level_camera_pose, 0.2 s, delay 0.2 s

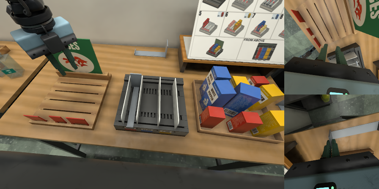R 608 388 266, 0 100 0, -10 0 -100, 4. L -225 251 278, 0 100 0, 71 0 71, 27. Base. Camera 1277, 0 81 58, 100 0 0
R652597317500600500490500400004 L444563320500600500571500571027 B500500500

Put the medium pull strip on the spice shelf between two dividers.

R652596317500600500490500400000
